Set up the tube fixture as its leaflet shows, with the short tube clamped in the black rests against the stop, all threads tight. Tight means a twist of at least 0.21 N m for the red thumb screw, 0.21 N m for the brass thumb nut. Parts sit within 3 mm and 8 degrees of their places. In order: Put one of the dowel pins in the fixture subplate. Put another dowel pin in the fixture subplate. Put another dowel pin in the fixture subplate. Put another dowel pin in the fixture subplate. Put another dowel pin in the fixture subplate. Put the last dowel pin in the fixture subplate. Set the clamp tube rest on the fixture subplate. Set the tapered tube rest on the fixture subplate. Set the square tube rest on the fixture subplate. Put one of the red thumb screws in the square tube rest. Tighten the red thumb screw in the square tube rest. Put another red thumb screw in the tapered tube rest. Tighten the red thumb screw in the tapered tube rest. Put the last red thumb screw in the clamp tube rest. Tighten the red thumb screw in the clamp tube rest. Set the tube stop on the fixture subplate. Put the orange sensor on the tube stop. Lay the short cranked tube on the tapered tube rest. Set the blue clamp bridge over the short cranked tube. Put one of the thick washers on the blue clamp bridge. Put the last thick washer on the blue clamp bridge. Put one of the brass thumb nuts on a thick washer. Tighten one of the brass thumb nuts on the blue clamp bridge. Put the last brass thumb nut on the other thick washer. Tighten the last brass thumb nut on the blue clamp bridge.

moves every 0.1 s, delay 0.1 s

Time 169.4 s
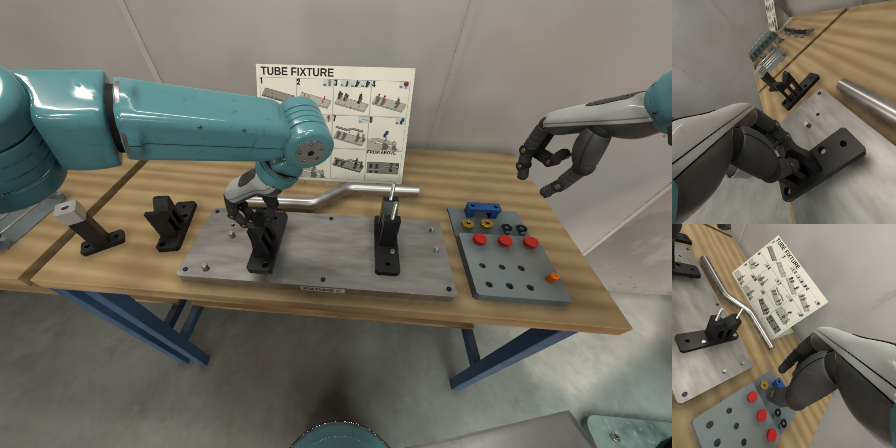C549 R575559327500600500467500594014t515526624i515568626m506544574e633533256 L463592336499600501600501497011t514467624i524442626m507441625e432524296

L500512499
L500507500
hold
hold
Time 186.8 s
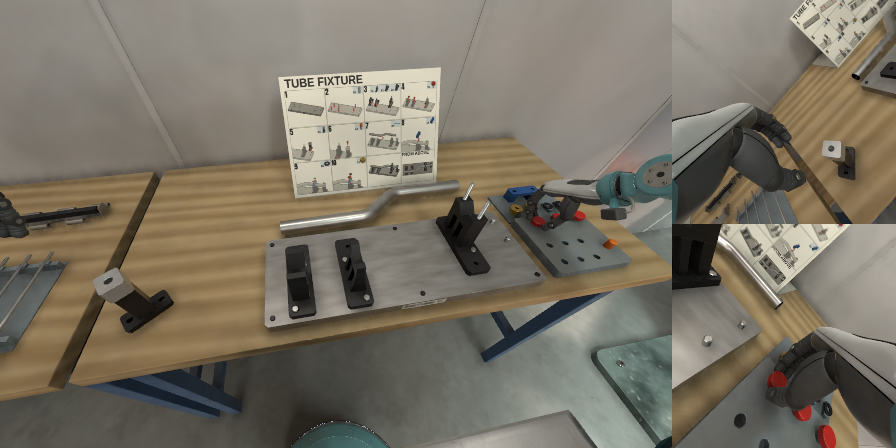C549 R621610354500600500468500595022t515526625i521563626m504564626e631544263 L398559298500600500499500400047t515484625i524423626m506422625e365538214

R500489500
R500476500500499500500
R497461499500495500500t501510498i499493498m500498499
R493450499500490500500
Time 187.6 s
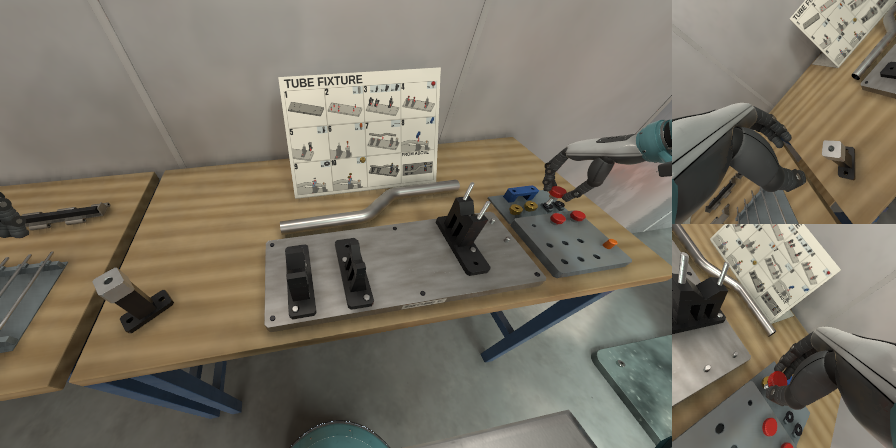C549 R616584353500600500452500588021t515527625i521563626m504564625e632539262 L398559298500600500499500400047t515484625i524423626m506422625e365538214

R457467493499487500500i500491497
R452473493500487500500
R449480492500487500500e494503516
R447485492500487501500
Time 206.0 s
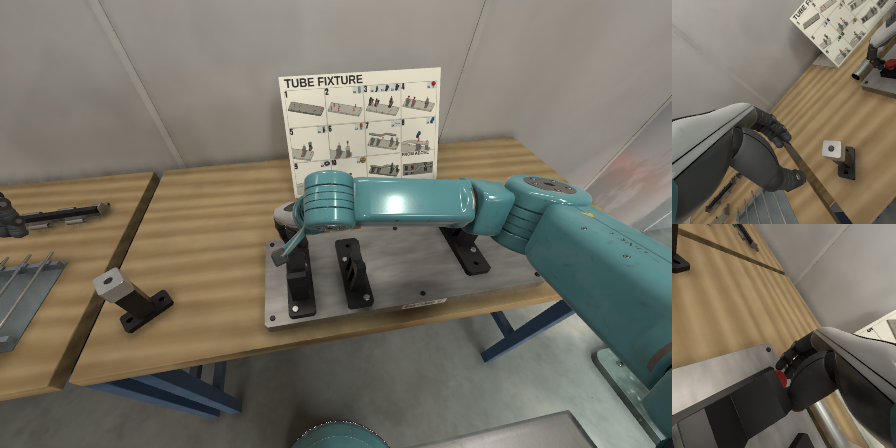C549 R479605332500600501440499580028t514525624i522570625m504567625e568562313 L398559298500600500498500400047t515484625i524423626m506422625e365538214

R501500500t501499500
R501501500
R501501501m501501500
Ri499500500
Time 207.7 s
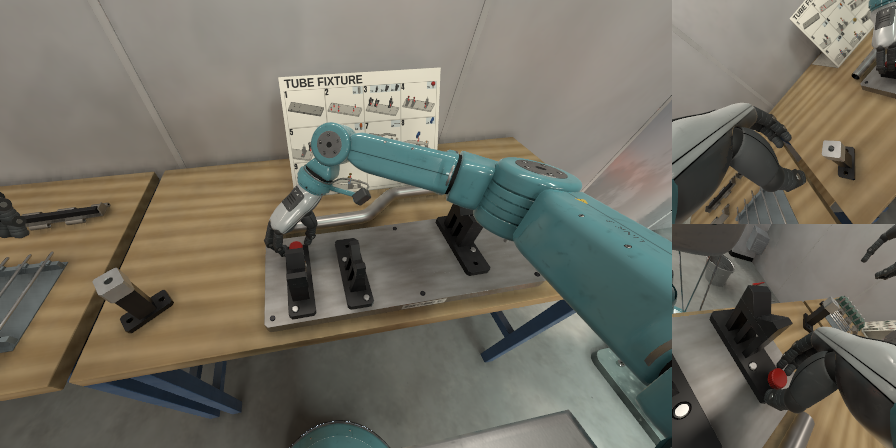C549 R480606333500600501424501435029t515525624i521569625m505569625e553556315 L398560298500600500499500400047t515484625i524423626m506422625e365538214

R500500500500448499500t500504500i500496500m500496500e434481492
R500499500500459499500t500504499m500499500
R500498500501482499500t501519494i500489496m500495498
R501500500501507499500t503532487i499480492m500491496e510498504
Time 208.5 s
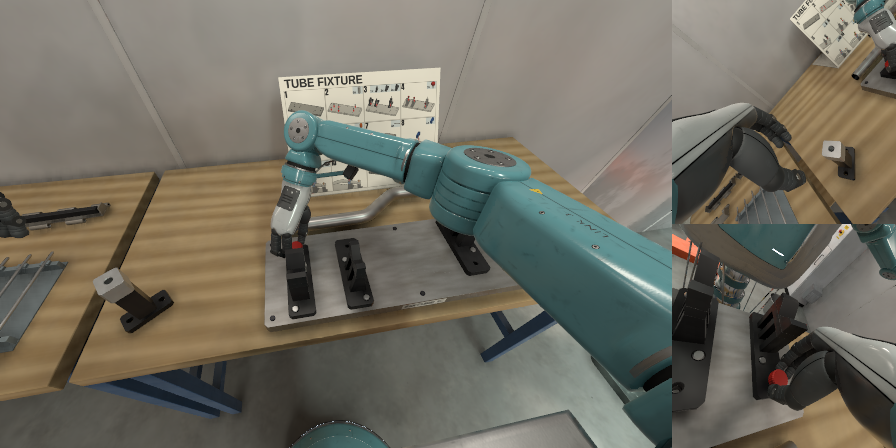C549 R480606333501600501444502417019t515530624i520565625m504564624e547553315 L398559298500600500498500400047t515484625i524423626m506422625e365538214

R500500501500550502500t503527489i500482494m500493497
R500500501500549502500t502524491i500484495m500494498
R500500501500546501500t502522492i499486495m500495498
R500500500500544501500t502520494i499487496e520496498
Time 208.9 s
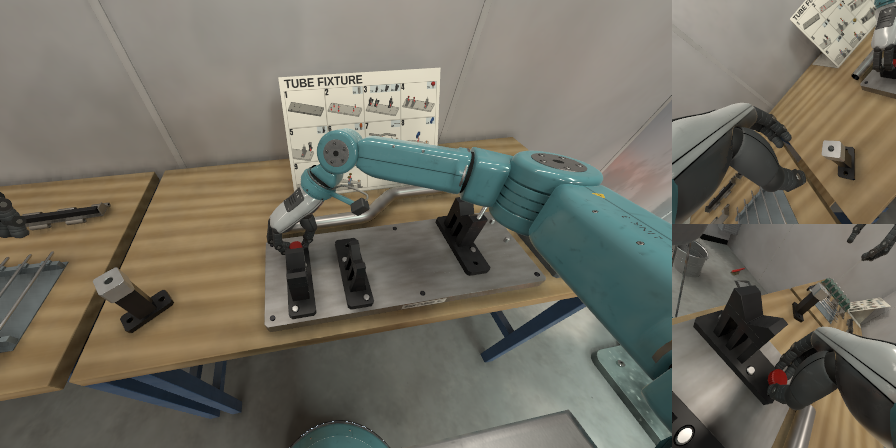C549 R480606333501600502403501477019t515530624i522565625m504564624e568554315 L398559298500600500498500400047t515484625i524423626m506422625e365538214

R500500500500543501500t502518495i499488497m501496499e511516494
R500500500500545501500t502517495e502526493
R500500501500547501500t502516495i499489497m501497499
R500500501500547501500t502512497i499491498m500497499
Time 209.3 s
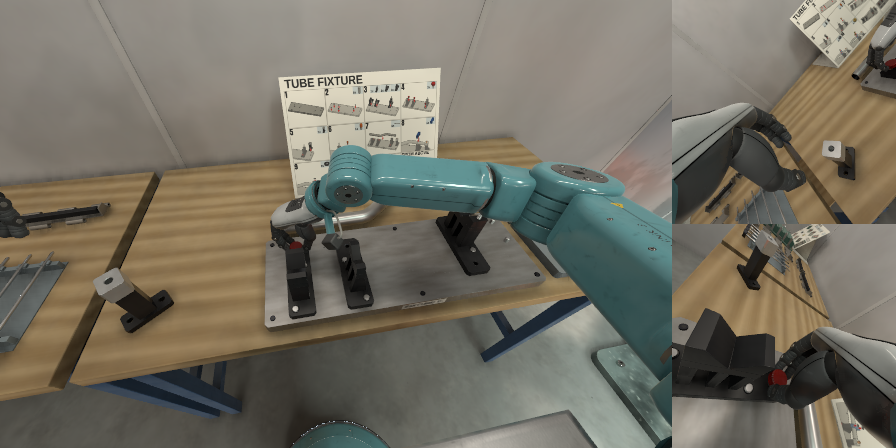C549 R480606332501600501409500541020t515530624i522565625m504564625e574559313 L398560298500600500498500400047t515484625i524423626m506422625e365538214

R500500501500534501500t501505499i499497499m500499499
R500500501500515500500t500499500i500501500m499500500
R500501501500487499500m500501500
R500501501500463499500t500499500i500502500m500502500
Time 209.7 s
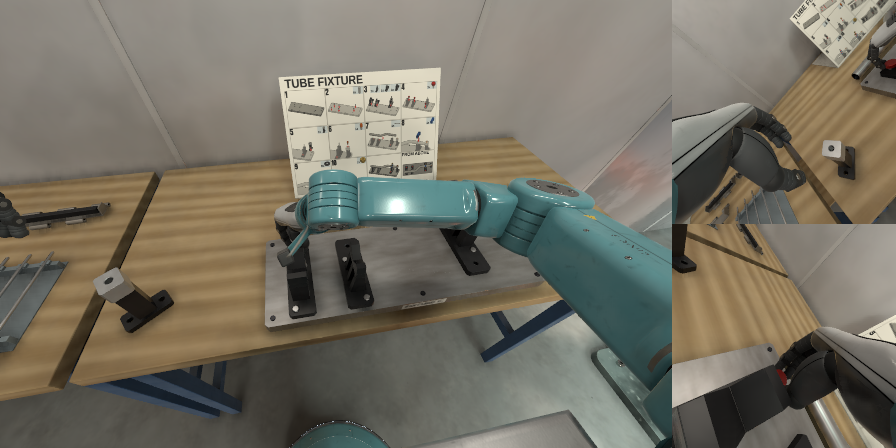C549 R480606333500600501438499578022t515528624i522566625m504565625e569563312 L398560298500600500499500400047t515484625i524423626m506422625e365538214

R501501500500453499500t500499500i500502500m500503500
R500500500500453500500t500495500i500505500m500505500e507482504
R500499501499455500500
R500498501499455500500i499502500
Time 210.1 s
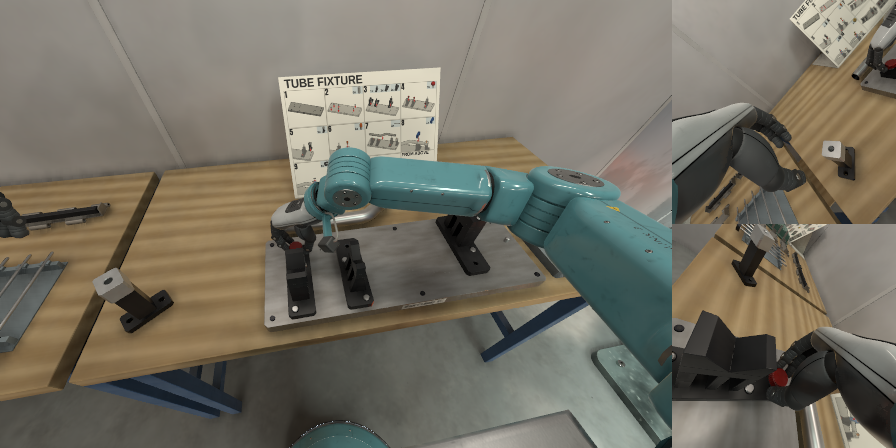C549 R480606332501600501404501529027t515526624i522569626m504568625e574558313 L398559298500600500498500400047t515484625i524423626m506422625e365538214

R499499500500453500500t500499500
R499500500500451500500i499499500m500501501
R499500500500449500500t500505500i500495500m500497501
R499500500500448500500i500494500m500496500
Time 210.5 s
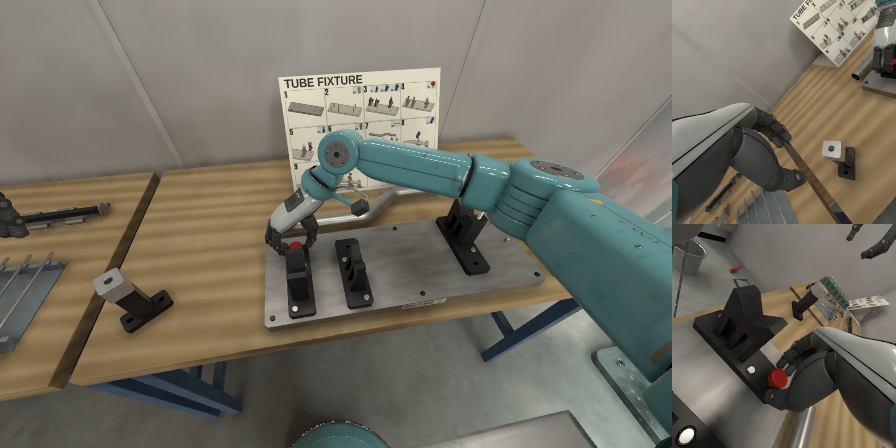C549 R480606333501600502408502461033t515523624i521571626m504571625e565557314 L398560298500600500499500400047t515484625i524423626m506422625e365538214

R499499501500448499500t500505500i500494500m500495500
R500500500500448498500t500502500i500498500m500498500e435480492
R500500500500457499500t501511497i500492498m500497499
R500499501501480499500t502525491i499484494m501493497
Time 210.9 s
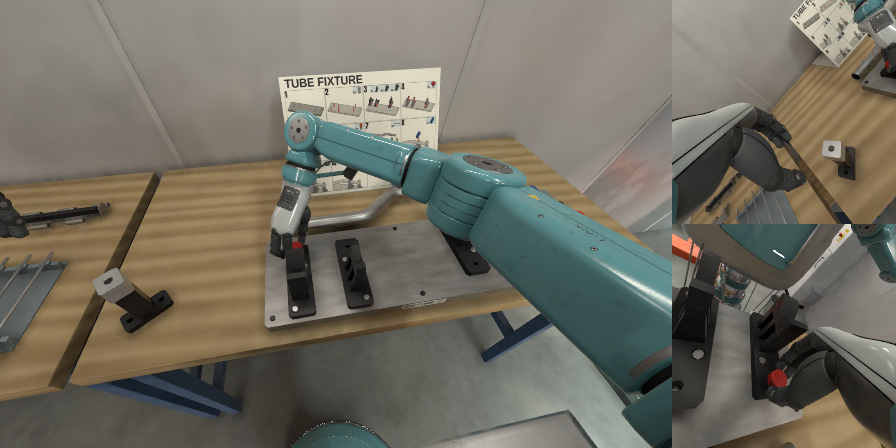C549 R480606332500600501461500408024t515527625i521566626m504566625e540553313 L398559298500600500499500400047t515484625i524423626m506422625e365538214

R500500500501505499500t503532487i499479492m501490496
R500500500501529499500t502529489i499481493m500493497e539504511
R500499500501544500500i499481493m500492497
R501499500501549500500t503526491i498482494m500493498
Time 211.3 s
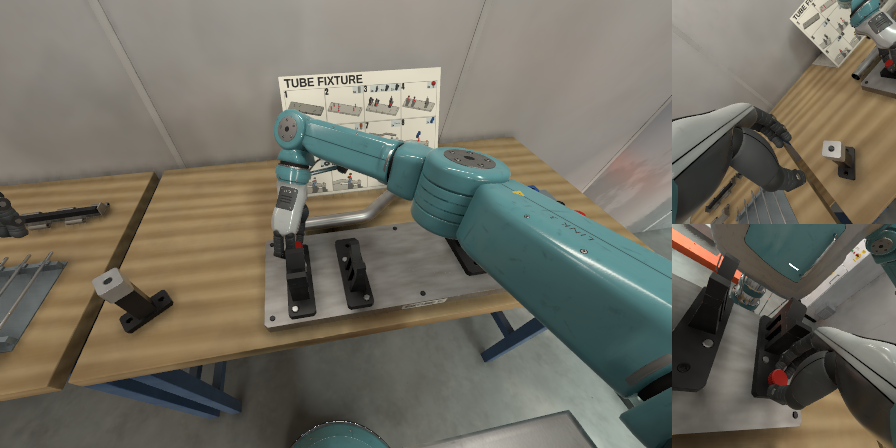C549 R480606333501600501452501412019t515530624i522564625m504564624e547553315 L398559298500600500499500400047t515484625i524423626m506422625e365538214

R500499501500550501500t503523492i498485495m500494498
R500499501500550501500t504520493i499487495m500495498
R500500501501548501500t503517495i499488497m500496499
R500500501501546501500t503515496i499489497
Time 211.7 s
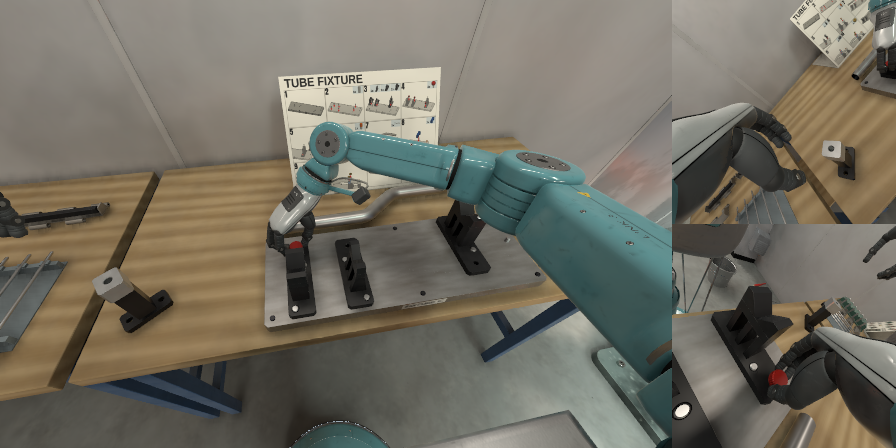C549 R480606332501600501409502459020t514529624i521565625m504564624e564555315 L398559298500600500498500400047t515484625i524423626m506422625e365538214

R500500501500544502500e522498497
R500500500500544501500t502514496i499490497m501497499e513518493
R501500501500546501500t502512497i499491498e503528492
R501500501500549501500i499491497
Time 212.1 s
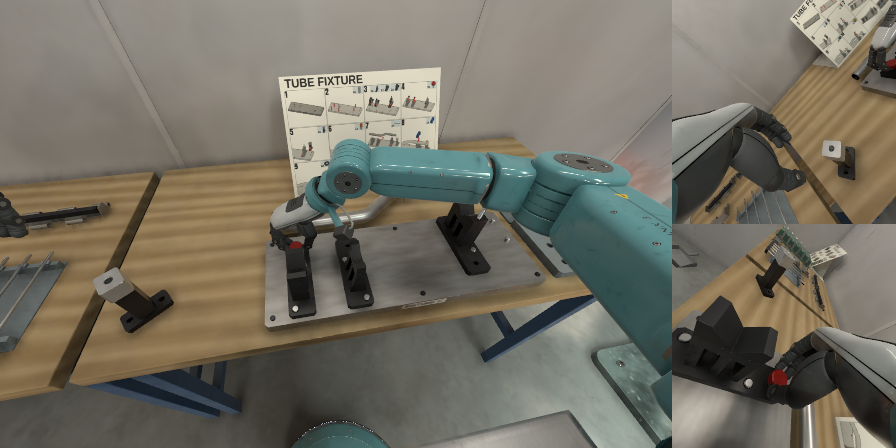C549 R480606332501600501403501523020t515529624i521565625m504564625e574556313 L398559298500600500498500400047t515484625i524423626m506422625e365538214

R500500501500548501500t501509498i499493498m500497499
R500500501501534501500t500503499i500497499m500499499
R500500501501518500500t499500500i501500500m500501500
Rt500499500i500501500
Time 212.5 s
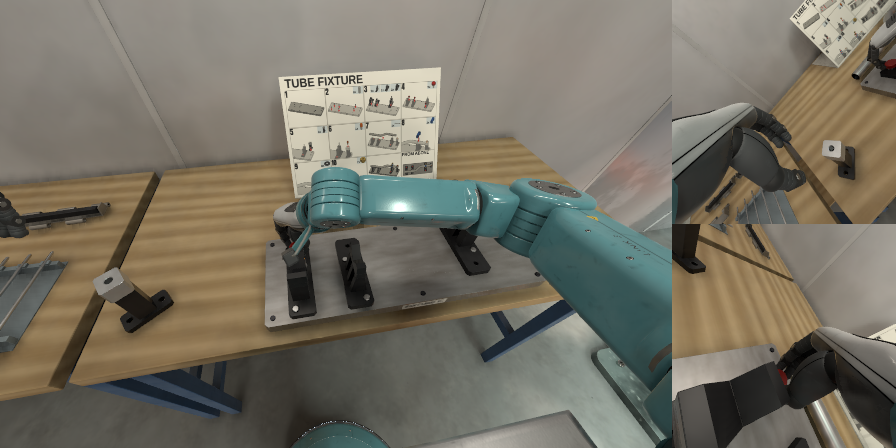C549 R480606332500600502438499578022t515528624i521566626m504565625e568564312 L398559298500600500499500400047t515484625i524423626m506422625e365538214

Rt500499500i500502500m500502500
R501500501500500500500t500498500i499503500m500503500
Rt500496500i500504500m500505500
R500500500t500496500
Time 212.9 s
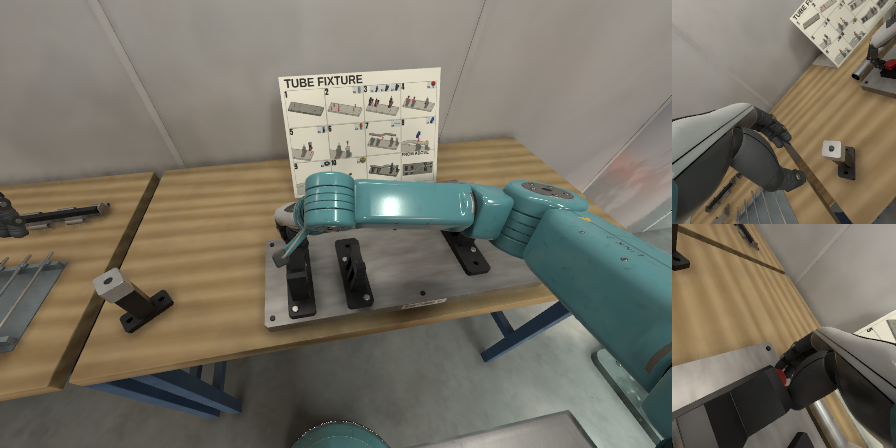C549 R480606333500600502440499580026t515526625i521568626m504567625e568564312 L398559298500600500498500400047t515484625i524423626m506422625e365538214

hold
R499500499500488500500t500499500
R500500499499468499500
R501500500499455499500
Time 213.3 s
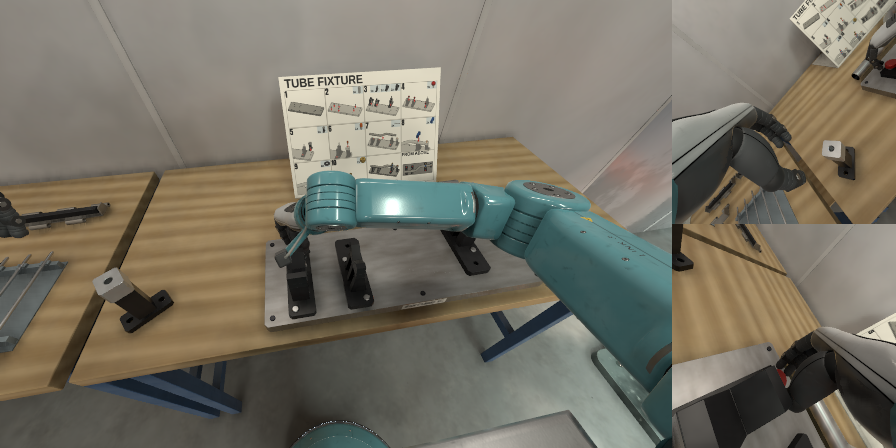C549 R480606333500600502435499576033t515523625i521571626m504570625e569564312 L398559298500600500498500400047t515484625i524423626m506422625e365538214

R500500501500453500500e511482503
R500500501500454500500
R500499501499455500500
R499499500499455500500
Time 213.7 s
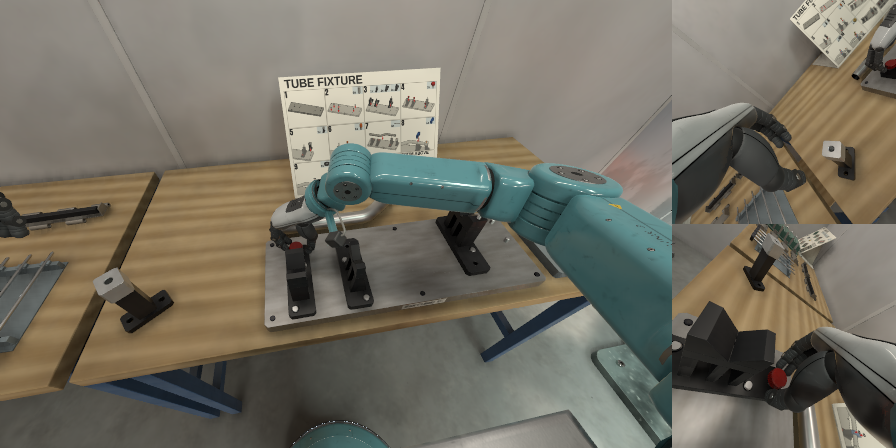C549 R480606333502600502402501519033t515523625i522571626m504570625e573558313 L398560298500600500498500400047t515484625i524423626m506422625e365538214

R499499500500453500500
R499500499500450500500t500503500i500497500m500499501
R499500500500448500500t500506500i500494500m500496501
R500500500500447499500i500494500m500495500
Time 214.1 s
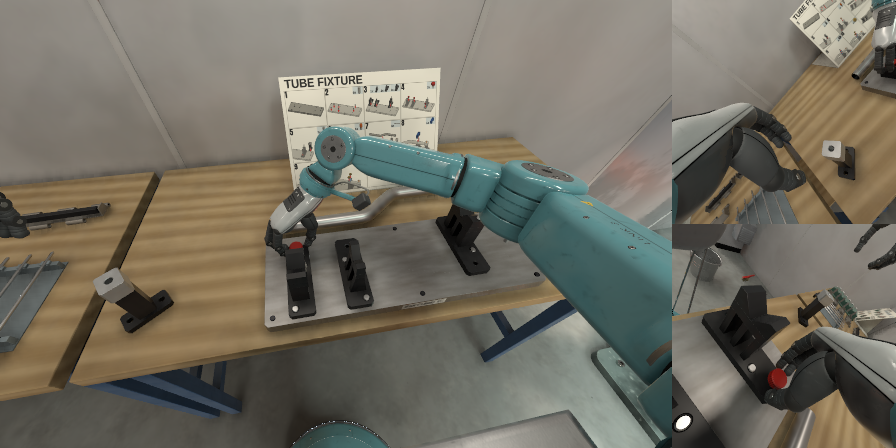C549 R480606333501600501413501451032t515523625i522571626m504570625e562558314 L398560298500600500499500400047t515484625i524423626m506422625e365538214

R500500500500448499500t500505500i500495500m500494500e437483495
R500500499500451499500t501507498i499494498m500498499e437478490
R500499500501470499500t502518494i499488496m500496498
R500499500501494499500t502525491i499484494m500495497
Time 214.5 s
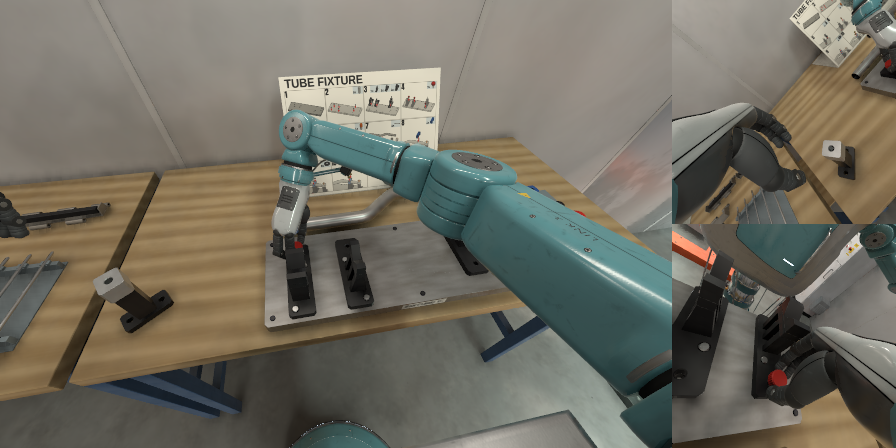C549 R480606333499600500470500405023t516528625i521566626m504565625e537552312 L398560298500600500499500400047t515484625i524423626m506422625e365538214

R501500500501520499500t501523492i499486495
R500500500501539499500t501524492i499484495m500494498
R500499500501548500500t502523492
R500499501500549501500i499485495
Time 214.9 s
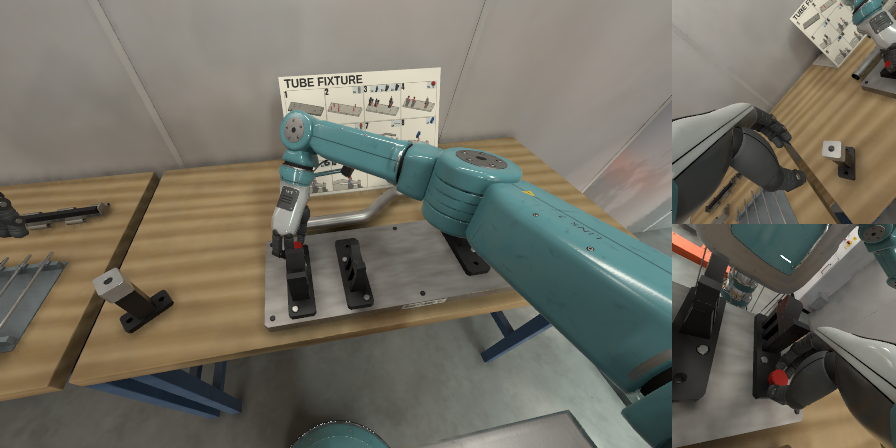C549 R480606333501600501451501413020t515529624i521565625m504564624e544553314 L398559298500600500499500400047t515484625i524423626m506422625e365538214

R500500501500549501500t502521493i499486495m500495498e552503501
R500500501501550501500t502519494i499487496
R500499501501548501500t502518495m500496499
R500499501500544501500i499488497
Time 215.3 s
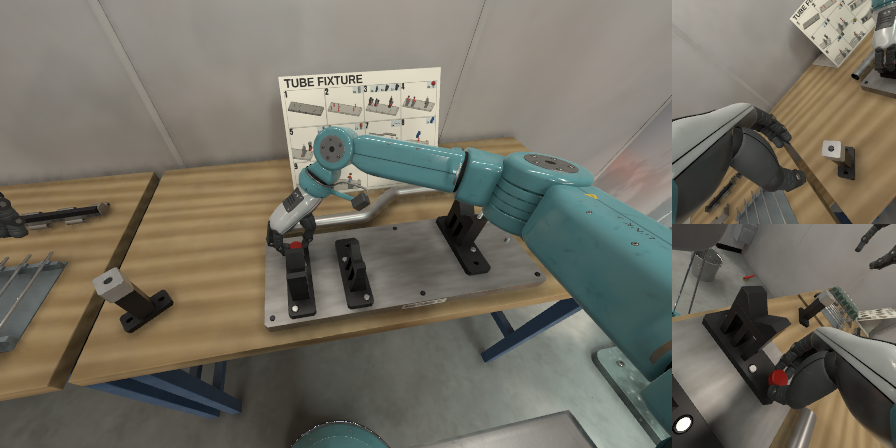C549 R480606332501600502405502469020t514529624i521565625m504564624e566555315 L398559298500600500498500400047t515484625i524423626m506422625e365538214

R500500501500543501500t502517495e516509495
R500500501500545501500t502516495i500489497e507527491
R501500501500548501500t502514496i500490497m501497499
R501500501501550501500t502512496i500491497
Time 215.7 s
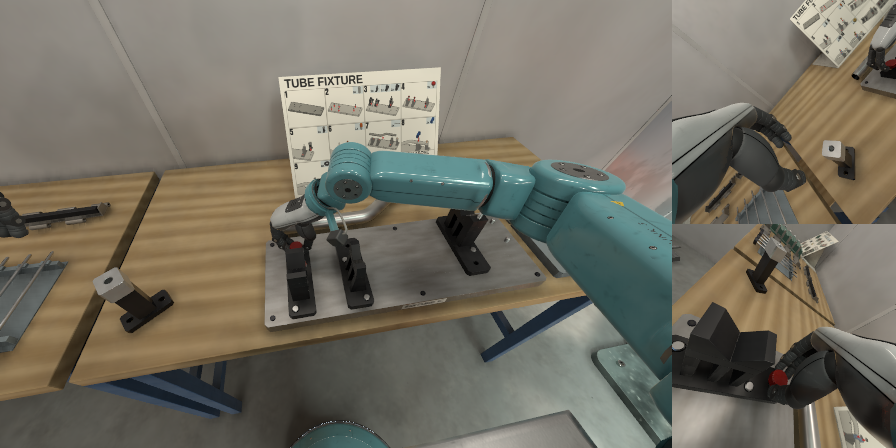C549 R480606332501600501406501533020t514529624i521565626m504564625e574559313 L398559298500600500498500400047t515484625i524423626m506422625e365538214

R500500502501541501500t501506499i499495499m500498500
R500500502501524500500t499500500i499500500m499500500
R501500501500498499500t500499500i499501500m499501500
R501501500500471499500t500499500i500502500m500502500
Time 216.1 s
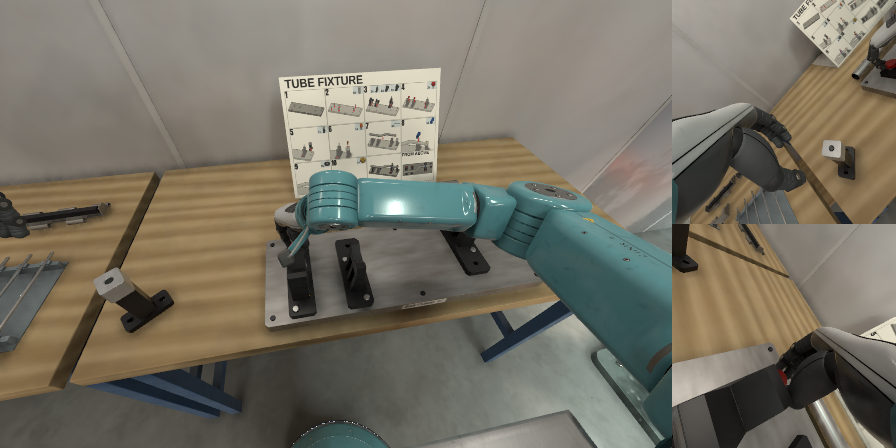C549 R480606333500600502438499579022t515528625i522566626m504564625e568564312 L398560298500600500499500400047t515484625i524423626m506422625e365538214

R501500501500455500500t500499500i500502500m500503500
R500500500499452500500t500498500i500502500m500503500
R499500500499454500500t500496500i500504500m500504500e501484505
R499499500500455500500i500503499
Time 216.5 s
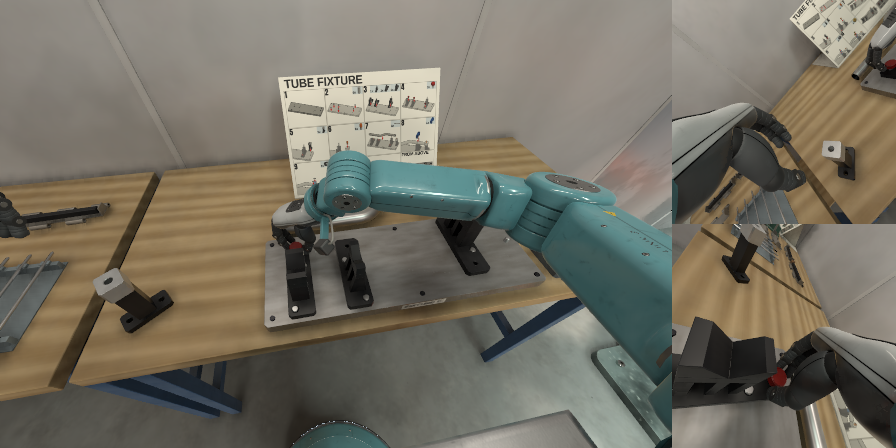C549 R480606333501600501404501528028t515526625i521570626m504568625e573559313 L398560298500600500499500400047t515484625i524423626m506422625e365538214

R499498501500454500500i500501499
R499499501499452500500
R499500500499450500500t501503500i500498500m500498500
R499500500500448500500t501506500i500496500m500495500
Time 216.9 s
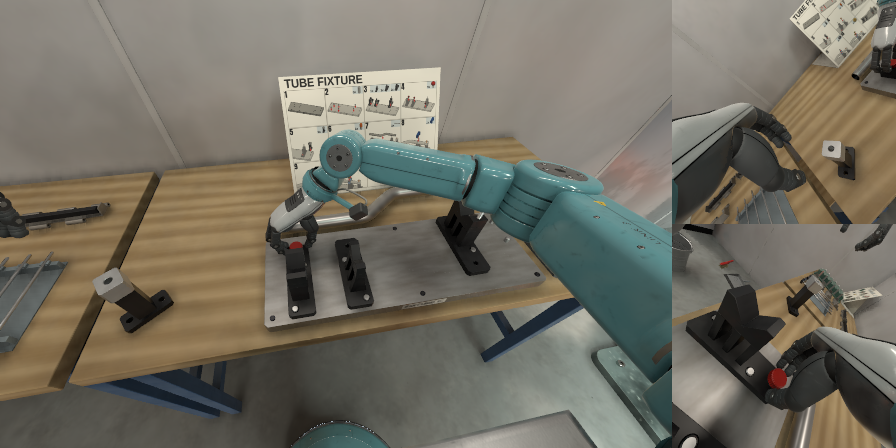C549 R480606333501600501405501468032t514523624i521571625m504570625e566558314 L398559298500600500499500400047t515484625i524423626m506422625e365538214

R499500500500448500500
R500500500500448499500t500504500i500496500m500495500
R500500499501451499500t500499500i500496500e438477490
R500499499501470499500t500499500i500496500m501500500
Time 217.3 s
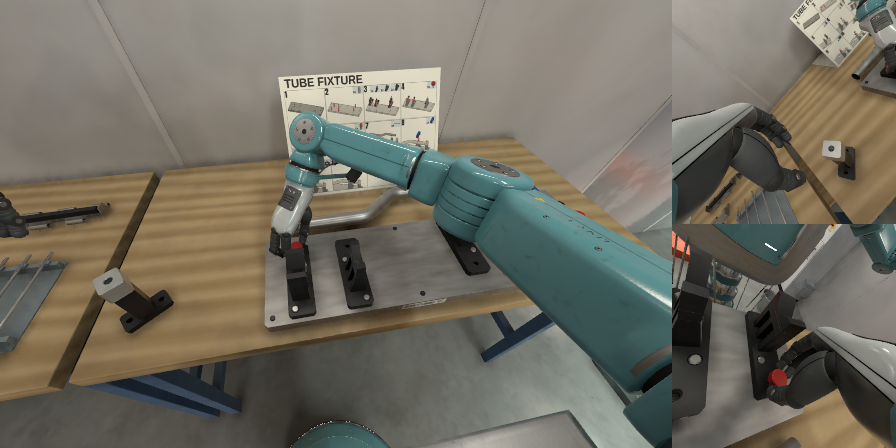C549 R480606333499600500454500411023t515528625i521568625m504565625e543555313 L398559298500600500499500400047t515484625i524423626m506422625e365538214

R500499501501495499500t500514496i499494498m501498499
R501501501501520499500t502527491i499488496m501493497
R500501501501539499500t503532488i499485494m500491496
R500500500501548500500t503528490i499485495
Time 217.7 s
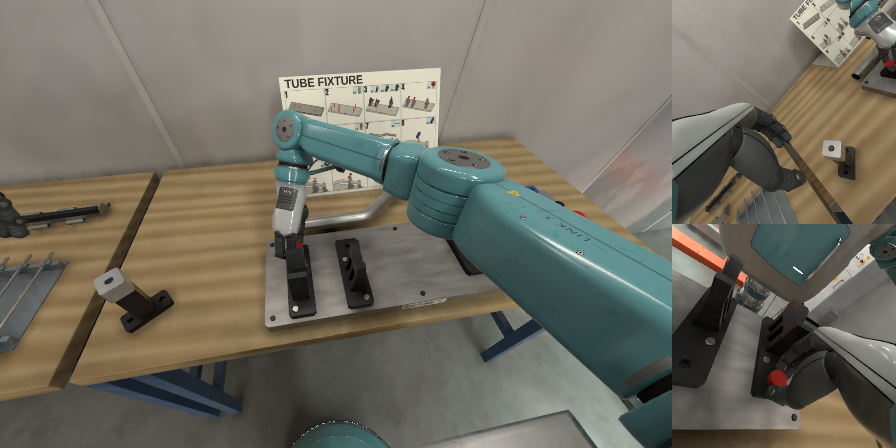C549 R480606333500600501459501409020t515529624i521565625m504564625e544553314 L398560298500600500498500400047t515484625i524423626m506422625e365538214

R500500500500550501500t503526491m500491497
R500500500500549501500t502524491i499486495m500492497
R500500501500549501500t502522492i499487496m501493498
R500500501500547502500t502520493i500489497m501494498e536493499
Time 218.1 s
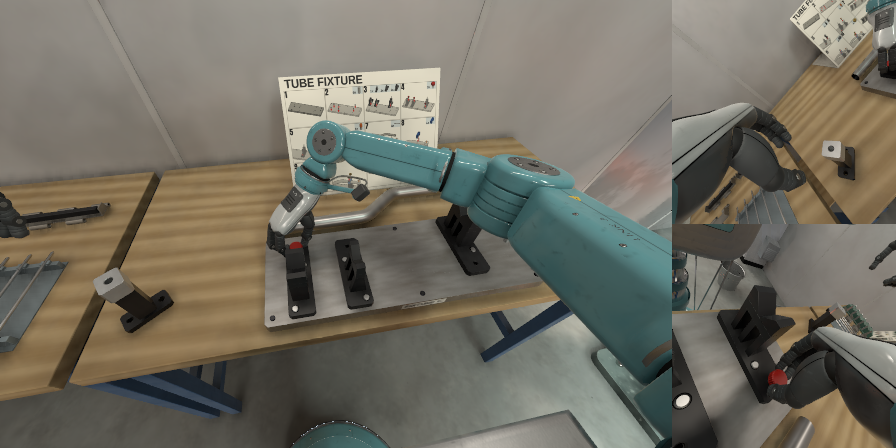C549 R480606333501600502413502452019t515530624i521565625m504564625e562556315 L398560298500600500498500400047t515484625i524423626m506422625e365538214

R500500500500545502500t501518494i500490497
R500500500500544501500t501517495m500494498e516509495
R500500500499545501500t501516495m500495498e505529491
R500500501500548501500t501515495i499491497
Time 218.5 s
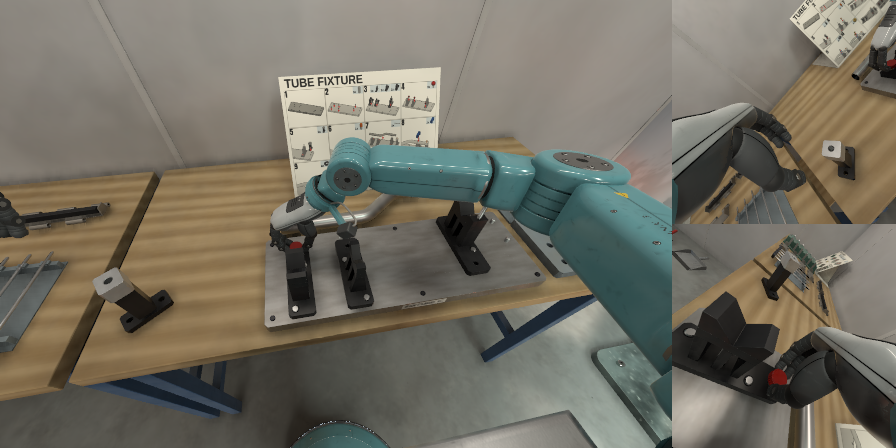C549 R480606332501600502401501517020t515530624i522566625m504564625e574556313 L398559298500600500499500400047t515484625i524423626m506422625e365538214

R500500501500549500500t502515496i499491498
R500500501500540501500t501507498i499495499m500497499
R500500501501524501500t499500500i500499500m500499500
R500500501501511500500t500499500i500501500m500501500
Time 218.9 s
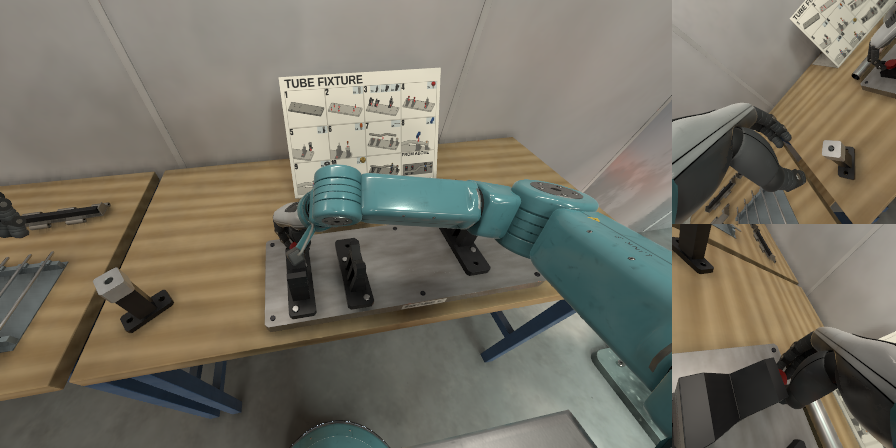C549 R480606332500600501433500574020t515529624i522566625m504564625e570564312 L398560298500600500499500400047t515484625i524423626m506422625e365538214

Rt500499500i500502500m500502500
Rt500499500i500502500m500503500
Rt500498500i500503500m500503500
Rt500495500i500504500m500505500
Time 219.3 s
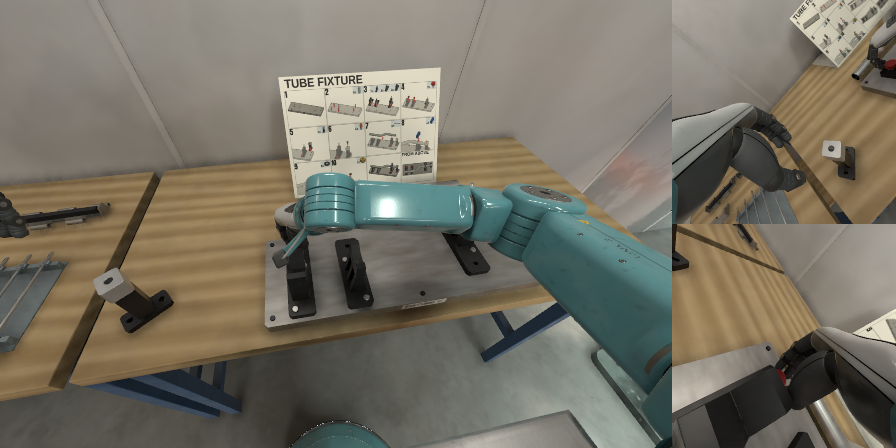C549 R480606333500600502440499580026t515526625i522568625m504567625e568565312 L398559298500600500498500400047t515484625i524423626m506422625e365538214

Ri500502500
Rt500498500i499500500
hold
hold
R499501499499478499500
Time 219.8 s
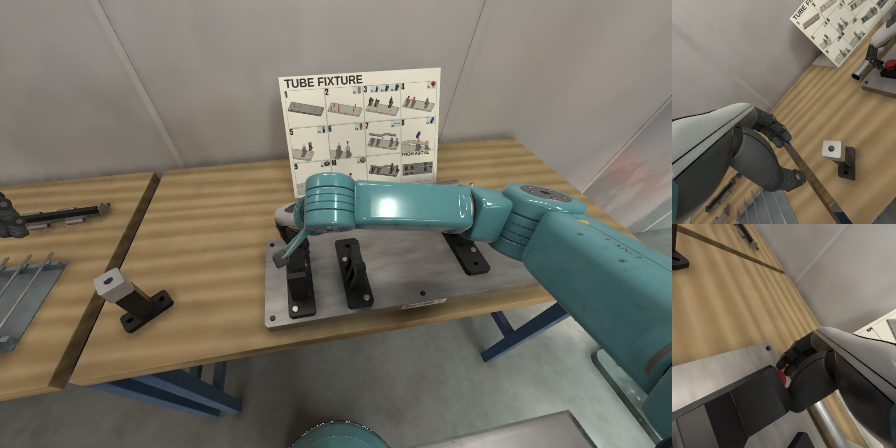C549 R480606333500600502440499580033t515523625i521570625m504571625e568565312 L398559298500600500498500400047t515484625i524423626m506422625e365538214

R499501499499457499500i500501500
R501499500500452500500
R501499501500454501500e508484504
R500499501499455500500
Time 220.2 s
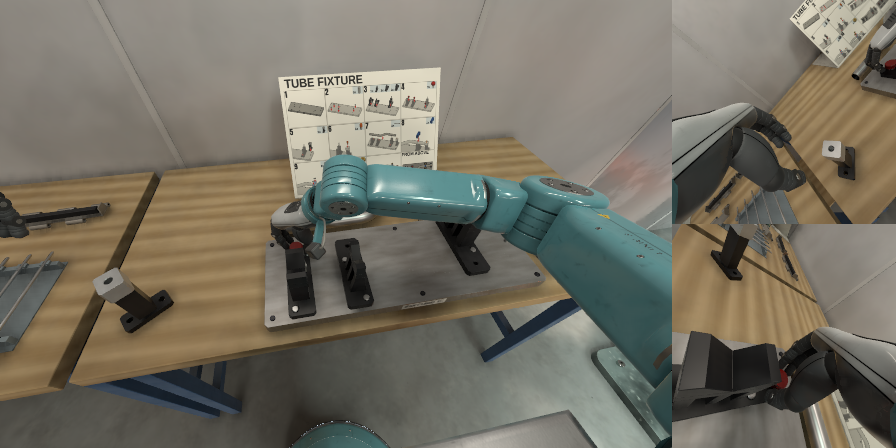C549 R480606332501600501410501543033t515523625i521571625m504571625e573562312 L398559298500600500498500400047t515484625i524423626m506422625e365538214

R499499501499455500500
R499499500500453500500
R499500500500451500500
R499499500500449500500t500506500i500496500m500495500
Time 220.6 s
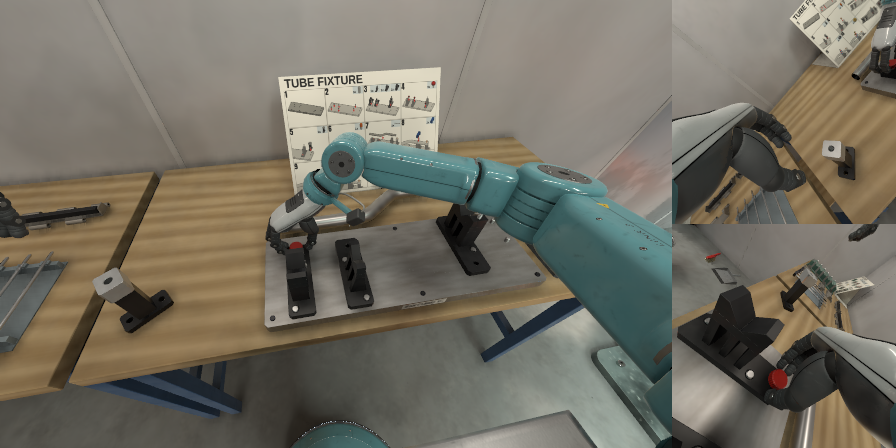C549 R480606333501600502405502468033t515523625i521571625m504571625e564559314 L398559298500600500499500400047t515484625i524423626m506422625e365538214

R499499500500448500500
R500500500500448499500t500505500i500496500m500495500
R500500500500448499500t500500499i500495500m500496500e434478492
R499500499500459499500t500506499i500497500m500499500
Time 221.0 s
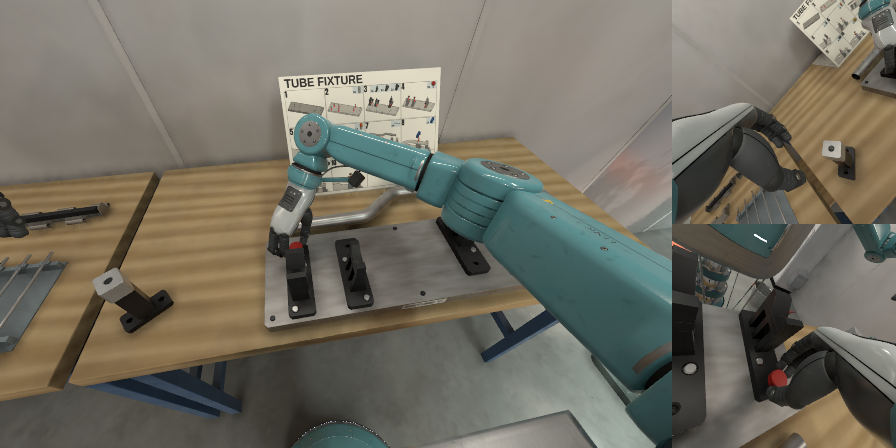C549 R480606332500600501454500411024t515527625i521567625m504566625e540554313 L398559298500600500499500400047t515484625i524423626m506422625e365538214

R499499500501482499500t501519494i500490497m500496498
R500500500502507499500t503532488i499483493m501492496
R500500500501530499500e542504511
R500500500501545500500i499483494
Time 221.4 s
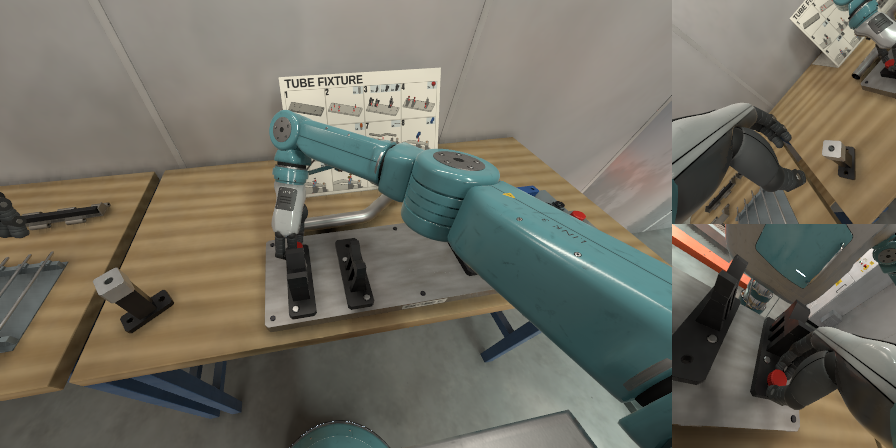C549 R480606333500600501472501404020t515529624i521564625m504563624e536552312 L398560298500600500499500400047t515484625i524423626m506422625e365538214

R500500500500549500500t503528490i499484495m500493498
R500499500500550501500t503527490
R500500500500550501500t503525491i499486495m500494498
R500500500500548501500t502522493i500487496m500495498
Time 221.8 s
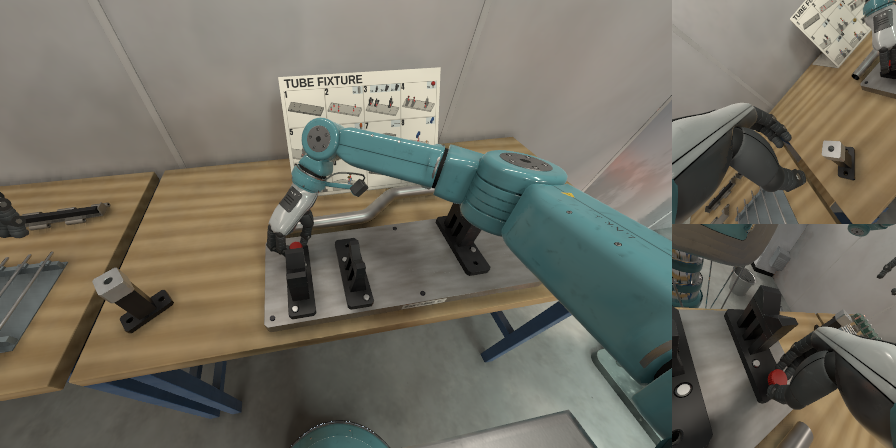C549 R480606333501600502412502452019t515530624i521565625m504563624e564555315 L398559298500600500498500400047t515484625i524423626m506422625e365538214

R500500500500545501500t502519494i500489497
R500500499500544502500t502518495i500490497m500496499e521504496
R500500499500545501500t502516495e511524492
R500500500499547501500t502515496i499491498e500530491
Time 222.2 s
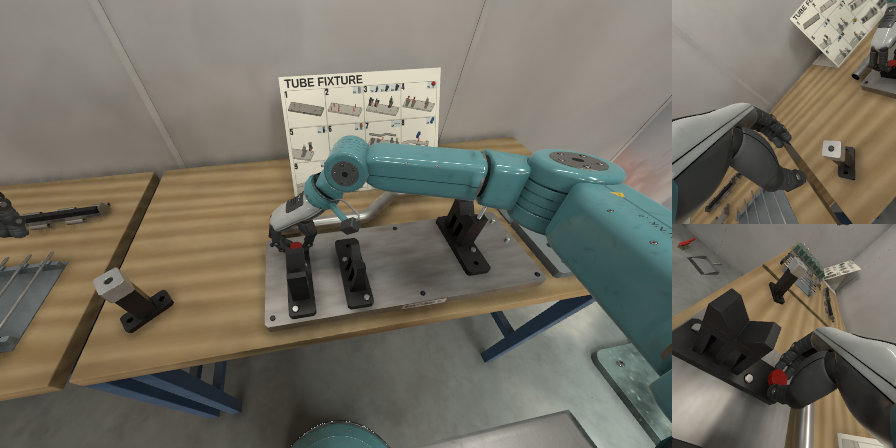C549 R480606332501600502400501509020t515529624i522565625m504564624e573555314 L398559298500600500498500400047t515484625i524423626m506422625e365538214

R499500500500549501500
R499500500500547501500t502511497i499493498m501497499
R500500501500532501500t501504499i500498499m500499499
Rt500500499i500501500m500501500
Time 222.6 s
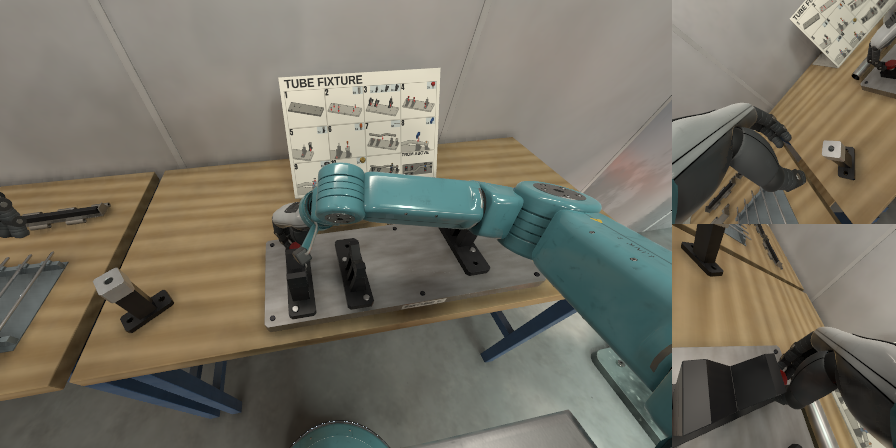C549 R480606332500600501429499570020t514529624i521565625m504564625e570565311 L398560298500600500499500400047t515484625i524423626m506422625e365538214

R500501500500485498500t500499500i500501500m500501500
R500501500500462498500t500499500i500502500m500502500
R501500501500452499500t500498500i500502500m500503500
R501500501499452500500t500496500i500504500m500505500e507482505
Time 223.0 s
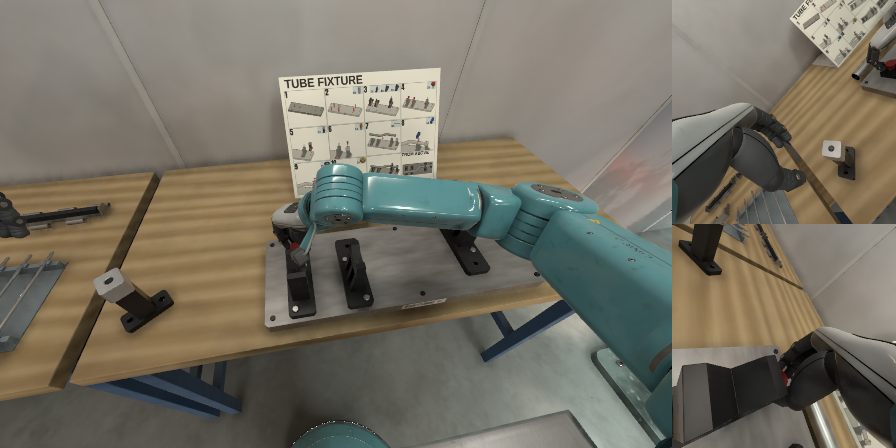C549 R479606332501600501419500559025t514527624i522567625m504566625e572564311 L398560298500600500498500400047t515484625i524423626m506422625e365538214

R500500501499453500500
R499499501500454500500t501497500i500502500
R499499500500453500500
R500500500500451499500
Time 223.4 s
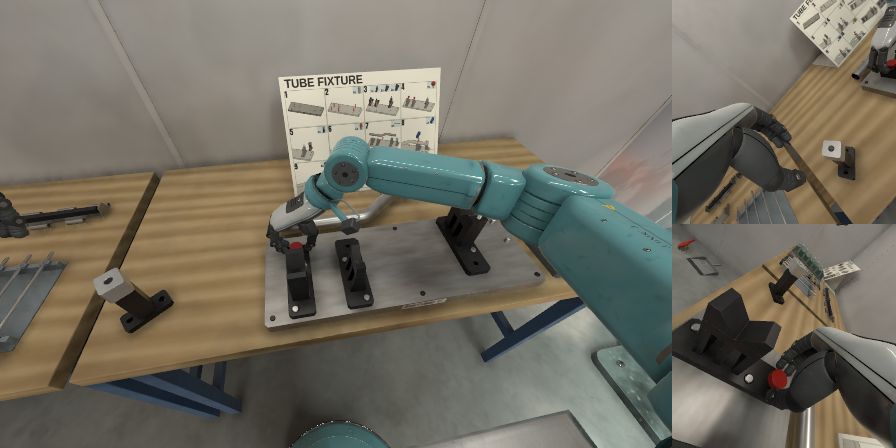C549 R480606333501600502401501484033t515523624i522571625m504571625e568559314 L398559298500600500499500400047t515484625i524423626m506422625e365538214

R500501500500449499500t500505500i500495500m500496500
R499500500500448499500t500505500
R499500500500448499500t500505500i500495500m500495500
R500500499500448499500t500504500i500496500m500495500e435478492
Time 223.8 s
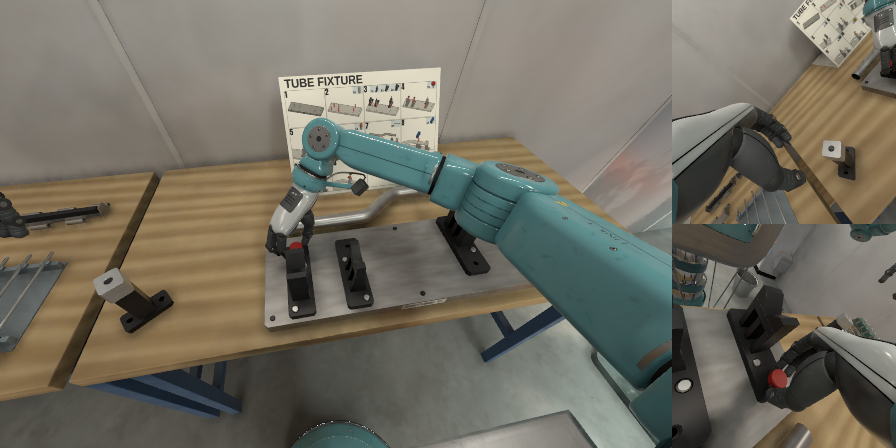C549 R480606333500600502432501427026t515526624i522567625m504568625e552558314 L398559298500600500499500400047t515484625i524423626m506422625e365538214

R500500499500461499500t501512497i499491498m500497499
R500498500501484499500t502527490i499484494m501494497
R500500500501510498500t503534486i499479491m501492496
R500500500501533499500t502529489i499482493m500494498
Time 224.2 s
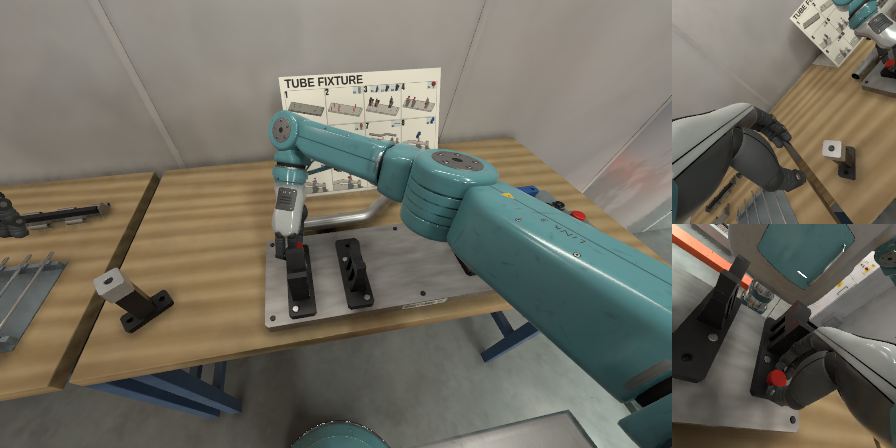C549 R480606332500600501476501403020t515529624i522564625m504563624e536552312 L398560298500600500499500400047t515484625i524423626m506422625e365538214

R500499500501546500500t503529489i498481493m500493498
R500499500500549501500t503526490i498483494m500494498e560510506
R500500500500549501500t504524492i498485495m500495498
R500500500500550501500t503521494i499486496m500496499
